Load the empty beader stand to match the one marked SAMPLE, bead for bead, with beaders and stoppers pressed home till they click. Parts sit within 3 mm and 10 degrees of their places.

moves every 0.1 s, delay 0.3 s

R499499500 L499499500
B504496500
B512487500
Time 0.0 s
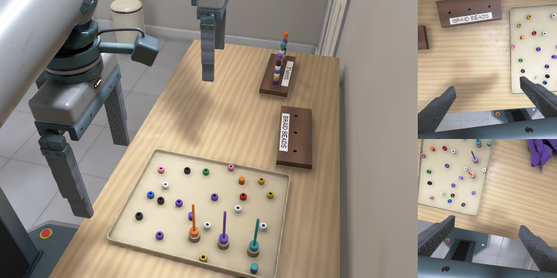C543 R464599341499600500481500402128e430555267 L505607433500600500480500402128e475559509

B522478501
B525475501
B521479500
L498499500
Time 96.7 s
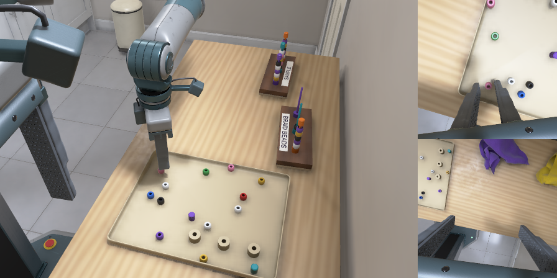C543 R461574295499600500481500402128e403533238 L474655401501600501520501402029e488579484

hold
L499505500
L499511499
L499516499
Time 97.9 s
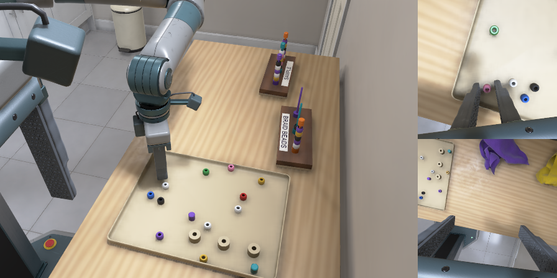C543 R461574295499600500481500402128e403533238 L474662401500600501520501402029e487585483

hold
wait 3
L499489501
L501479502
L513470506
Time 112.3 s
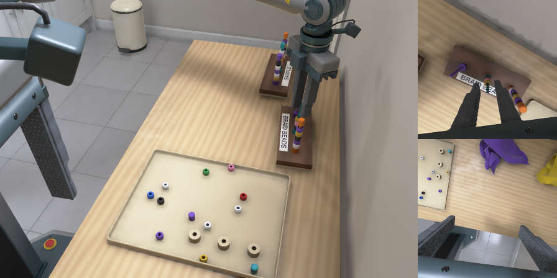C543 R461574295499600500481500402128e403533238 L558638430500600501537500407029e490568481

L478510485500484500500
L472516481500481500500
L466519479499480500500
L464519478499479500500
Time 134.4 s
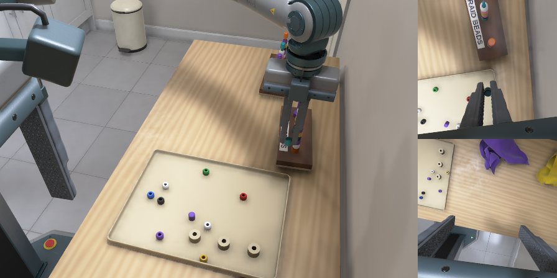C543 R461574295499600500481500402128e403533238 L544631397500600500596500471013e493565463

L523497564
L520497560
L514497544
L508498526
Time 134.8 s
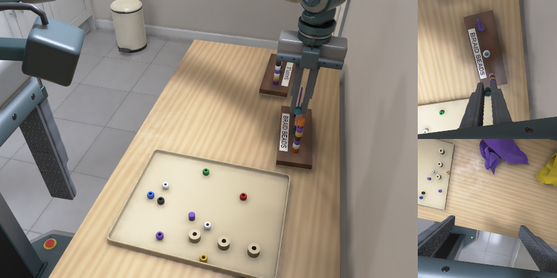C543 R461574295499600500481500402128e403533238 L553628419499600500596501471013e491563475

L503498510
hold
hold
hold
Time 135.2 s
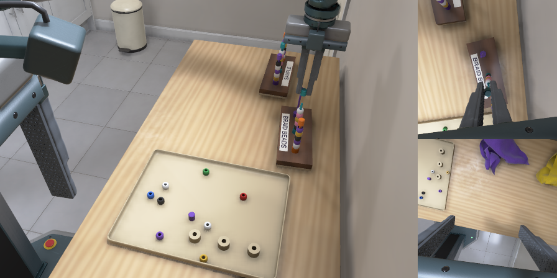C543 R461573295499600500481500402128e403533238 L559627433499600500596500471013e489563482

hold
hold
hold
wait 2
L497507498
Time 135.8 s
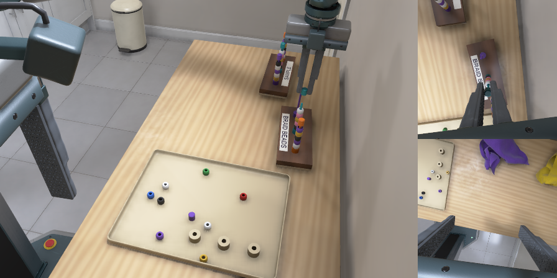C543 R461574295499600500481500402128e403533238 L559627433500600500596500471013e489563482

L497514496
L497518497
L498517499
L499514500
L500513501
L500511500
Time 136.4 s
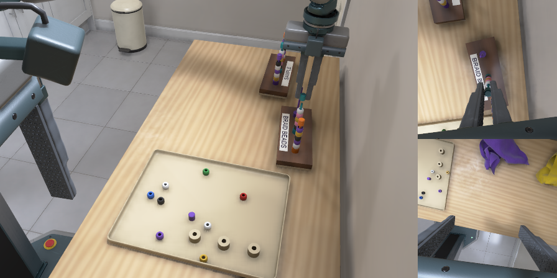C543 R461574295499600500481500402128e403533238 L558631432500600500596501471013e489565481

L499509500
L499509501
hold
L499505502
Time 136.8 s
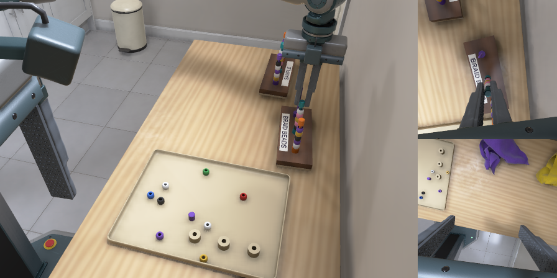C543 R461573295499600500481500402128e403533238 L559635432500600500596500471013e489567481

L499501501500500500514
L499501501500500500504
L499498501
hold
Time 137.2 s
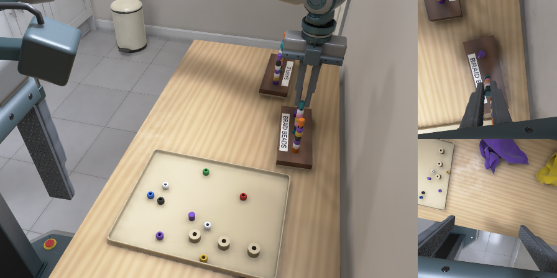C543 R460574295499600500481500402128e404533238 L559636432500600500596500471013e490568481

hold
hold
L499499501500500500497
hold
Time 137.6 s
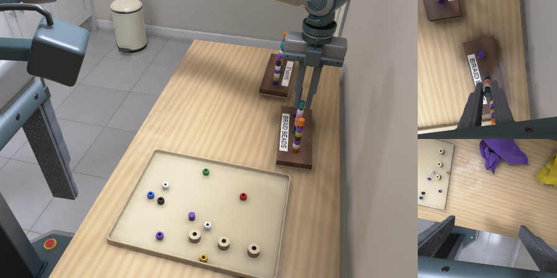C543 R461574295499600500481500402128e403533238 L559636432500600500596500471017e489568482

L499499501
L499495500
L499491500
L499491500
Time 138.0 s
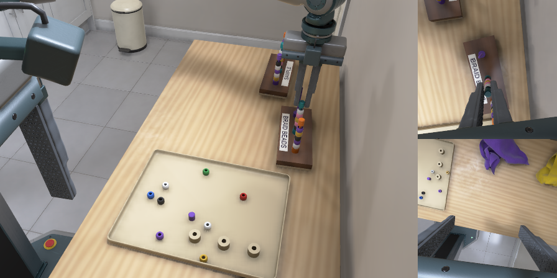C543 R461574295499600500481500402128e403533238 L559636432500600500596500471014e489568482

hold
hold
hold
L498494500500500500515
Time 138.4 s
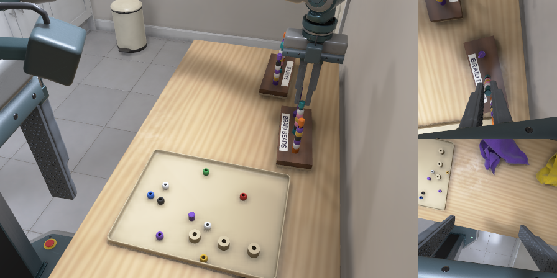C543 R461574295499600500481500402128e403533238 L559634432500600500596500471014e489567481

L497489498
L493483491500501500500
L487481482500502500500
L478486468500505500500
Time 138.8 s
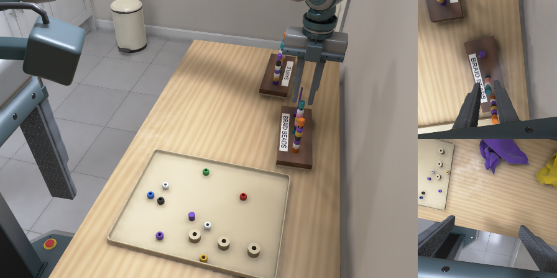C543 R461574295499600500481500402128e403533238 L559633432500600500596500471029e489566481

L470495456500506500500
L465504448500507500500e506500482
L464508446500506500500
L464512447500506500500
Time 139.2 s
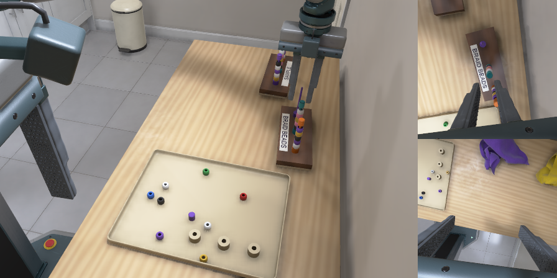C543 R461574295499600500481500402128e403533238 L554628424500600500595500468029e490564481

L464515448500507501500
L464518449499507501500
L465519449499507501500
L465518449499506500500
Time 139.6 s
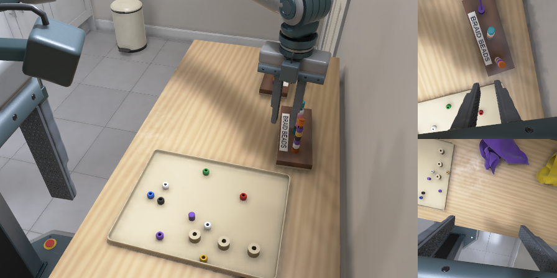C543 R461574295499600500481500402128e403533238 L541631405501600501592500461029e491564475

L466518449500506500500
L466517448500506500500
L465518448499507500500
L465518448499507500500
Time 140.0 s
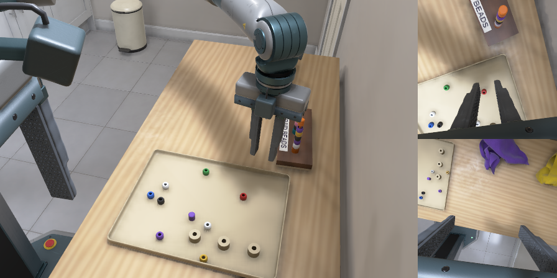C543 R461574295499600500481500402128e403533238 L529638387500600501588500453029e493568466

L465519448499507500500
L465519448500507500500
L464519448500506500500
L465519448499506500500
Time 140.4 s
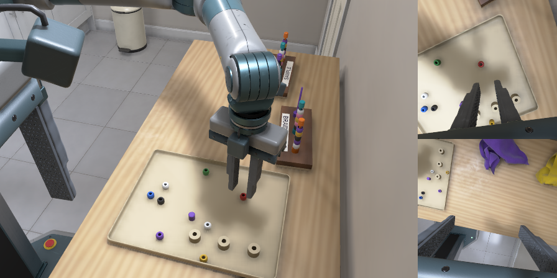C543 R461574295499600500481500402128e404533238 L516645368500600501584500446029e494572452

L467517452499506500500
L475513466499505500500
L484507481
L493502493
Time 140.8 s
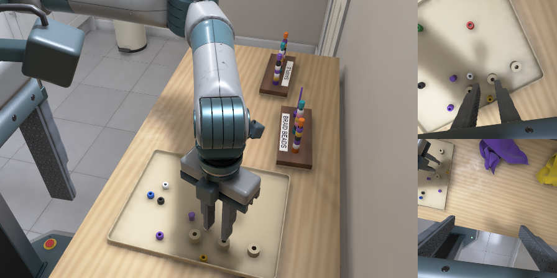C543 R461574295499600500481500402128e404533238 L504652350500600501580500440029e493576435

hold
hold
hold
hold
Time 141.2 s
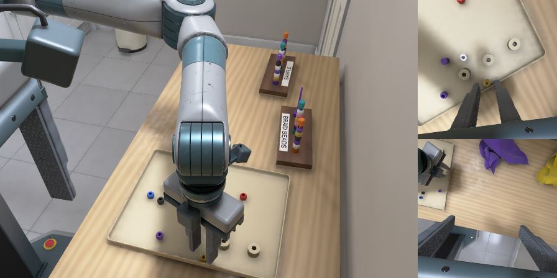C543 R461574295499600500481500402128e404533238 L498655342500600500578500437029e491579427

hold
hold
L500499502
hold
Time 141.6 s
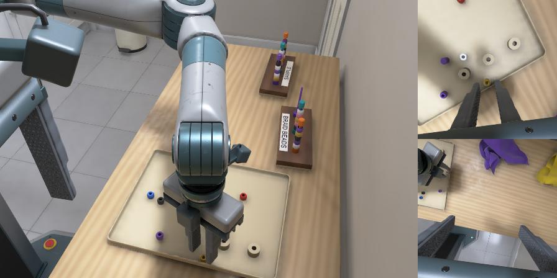C543 R461574295499600500481500402128e404533238 L498655342500600500578500437029e491579427

L500499502
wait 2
L499499501500496500478
L499499502500492500500
L499500502500486500500
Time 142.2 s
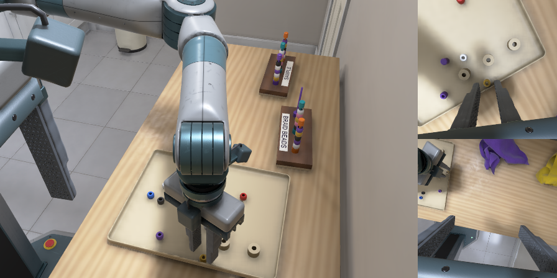C543 R461574295499600500481500402128e404533238 L499655343500600500578500437029e491579427

L499501502500482500500
L499503501500480500500
L500504501500480500500
L499506501500485500500
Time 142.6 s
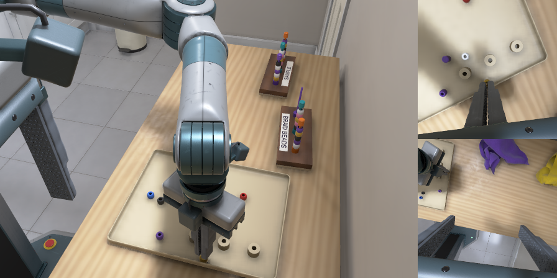C543 R461574295499600500481500402128e404533238 L499655343500600500583500444004e491579427

L499508501
L499509501500497500500
L499508502
hold
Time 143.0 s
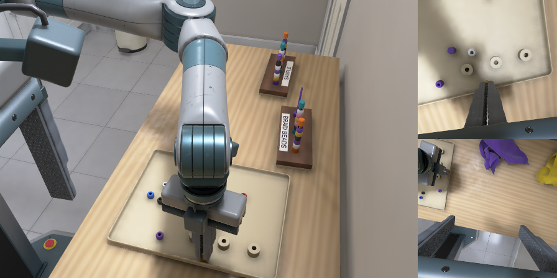C543 R461574295499600500481500402128e404533238 L499656343500600500594501465004e491581427

L499502502
L502501504
L506501506
L509501509
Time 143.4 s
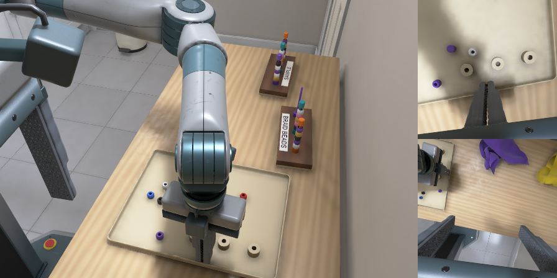C543 R461574295499600500481500402128e404533238 L499659343499600500594501467004e491582427

L510501509
L507501507
L503500504
L501496502
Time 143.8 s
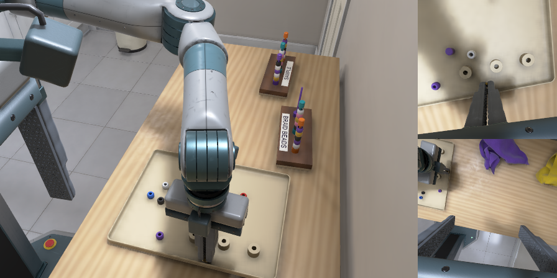C543 R461574295499600500481500402128e404533238 L500659344500600500594501467004e491582428

L500492502500500499525
L499487500
L497484499
L497488499
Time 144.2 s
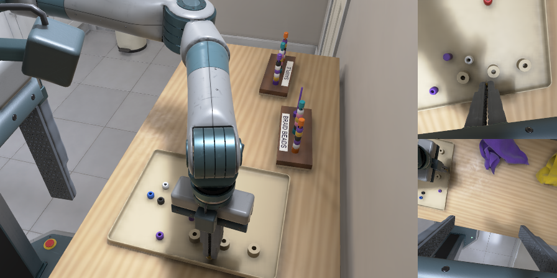C543 R461574295499600500481500402128e404533238 L502659345499600500594501467004e491582429

L497493500
hold
hold
hold
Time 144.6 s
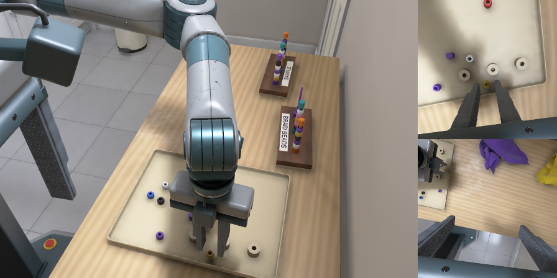C543 R461574295499600500481500402128e404533238 L502655345500600500594500467029e491580429

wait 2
L499505501
L499512502
L499517502
L499517502
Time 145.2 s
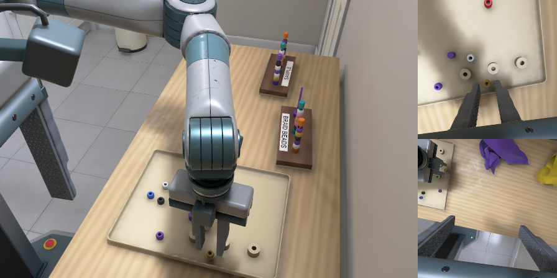C543 R461574295499600500481500402128e404533238 L502654345500600500594500467029e491579429

L499513502
L499508502
L499504501
L499501501
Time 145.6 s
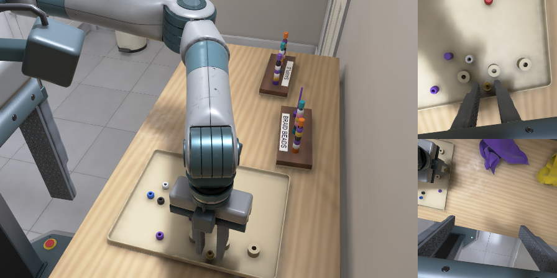C543 R461574295499600500481500402128e404533238 L502660345500600500594500467029e491582429

hold
L499499501500500500471
hold
hold
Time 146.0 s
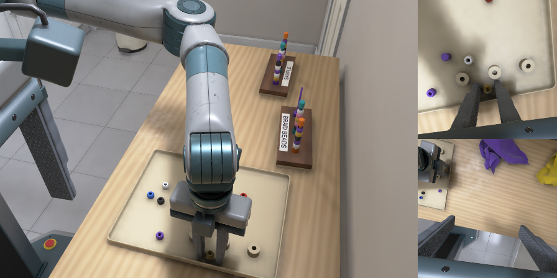C543 R461574295499600500481500402128e404533238 L502662345500600500594500467029e491584429

hold
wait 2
L499489501
L500478503
L507469513
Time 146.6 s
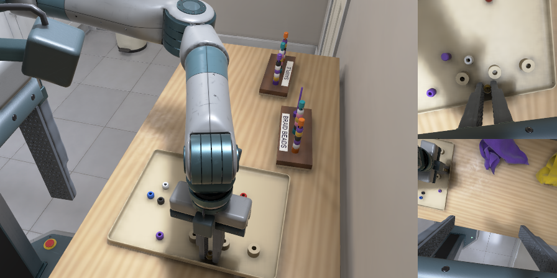C543 R461574295499600500481500402128e404533238 L502662345500600500594500467014e491584429

L514467526
L521470539
L525474548
L527478553
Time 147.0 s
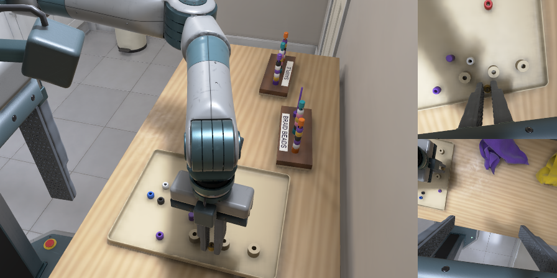C543 R461574295499600500481500402128e404533238 L503655347500600500594500467014e492580430

L528480554
L529480554
L529481554
L529481555
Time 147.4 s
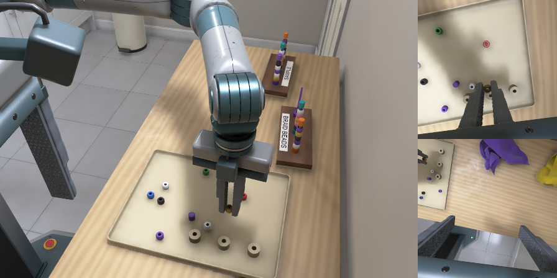C543 R461574295499600500481500402128e404533238 L513646363500600500594500467014e494575444

L529481555
L529479555
L529479555
Re503501501 L529478555e493486530
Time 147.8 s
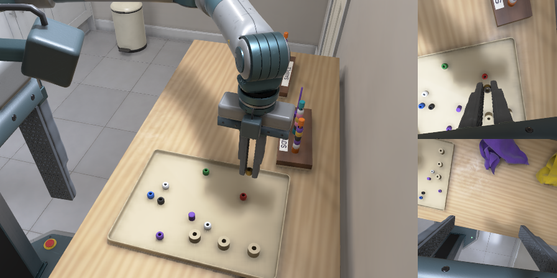C543 R461574295499600500481500402128e403533238 L523640382500600500594500467014e494571460

L529478556
L529481557
L529486557
L529490557
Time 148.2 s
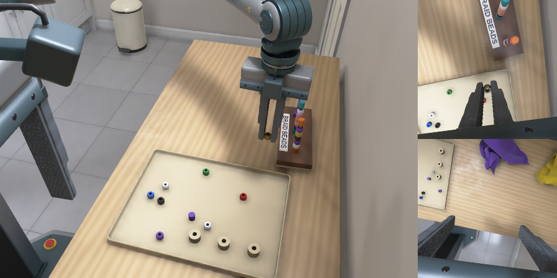C543 R461574295499600500481500402128e403533238 L535632401500600500594500467014e492567473

L529493557
L529496556
L530497556
L530497557
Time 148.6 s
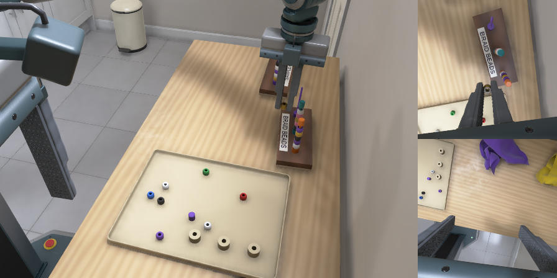C543 R461574295499600500481500402128e404534238 L546628421500600500594500467014e489563483

L529497555
L521498541
L512499525
L504499510
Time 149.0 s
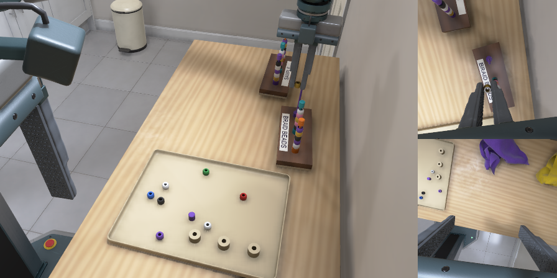C543 R461574295499600500481500402128e404534238 L557627440499600500594501467014e487563488

hold
hold
hold
hold
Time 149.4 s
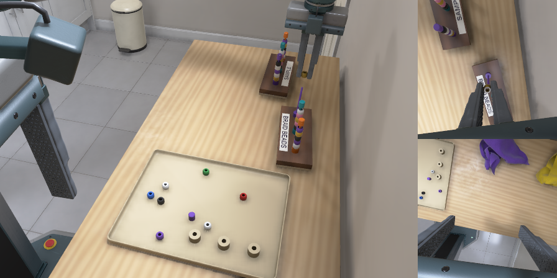C543 R461574295499600500481500402128e404534238 L562627449500600500594500467014e487563489

hold
hold
L498499499
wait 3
L498508497
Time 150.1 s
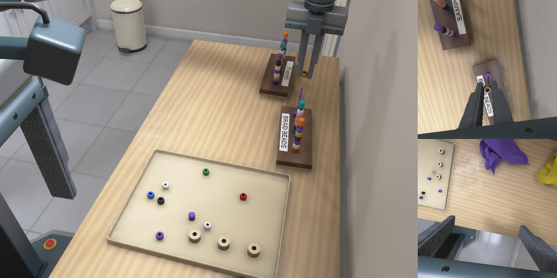C543 R461574295499600500481500402128e404534238 L562626449500600500594500467014e487563489

L498517494
L498522494
L499520496
L499521499
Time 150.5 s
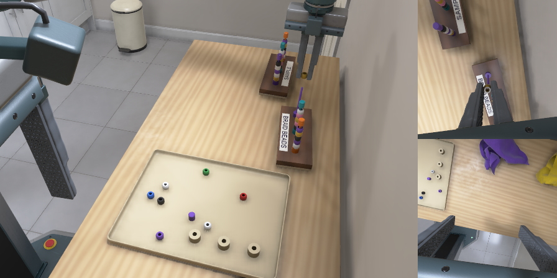C543 R461574295499600500481500402128e404534238 L562628448500600500594500467014e487563489

L499526499
L500533499
L500538499
L500537500
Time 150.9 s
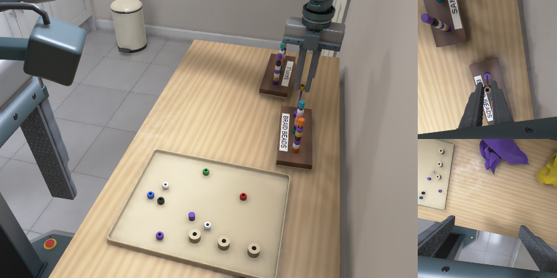C543 R461574295499600500481500402128e404534238 L562636447500600500594500467014e487567488

L499530501
L499520501
L498512501499500500514
hold
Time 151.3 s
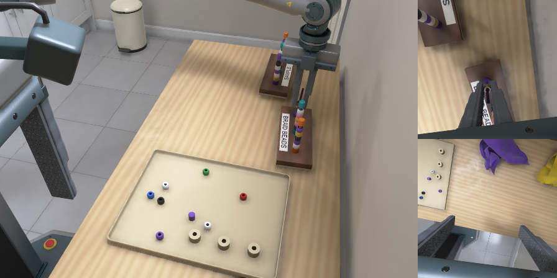C543 R461574295499600500481500402128e404534238 L562649447500600501594501467014e487574487

hold
hold
hold
hold
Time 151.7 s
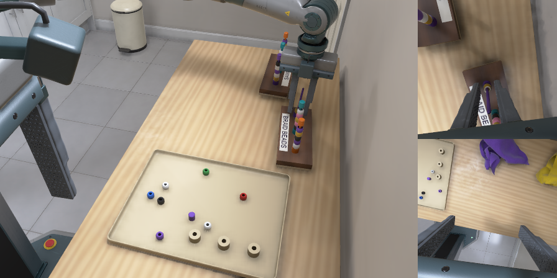C543 R461574295499600500481500402128e404534238 L562654447499600500594501467028e487577486

L499494501
L499487501
L499475501
L498464501
L498452500
L495447497
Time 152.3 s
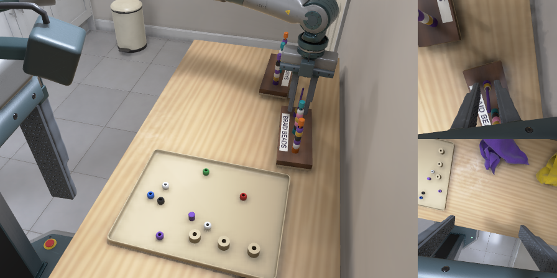C543 R461574295499600500481500402128e404534238 L562652447499600500594501467028e487576487

L488452485500502500500
L478464471500503500500e501481498
L469480457501505500500e500488497
L462493449501506500500
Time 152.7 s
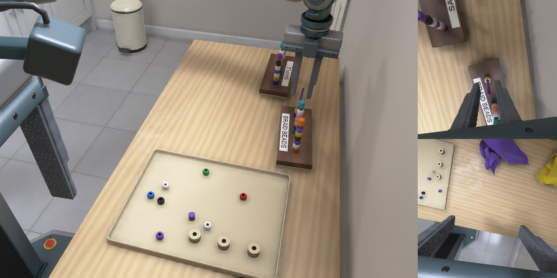C543 R461574295499600500481500402128e404534238 L562637447500600500594500467028e487569488

L460505444500506501500
L461513443499507501500
L462519443499507501500
L462521444499507501500
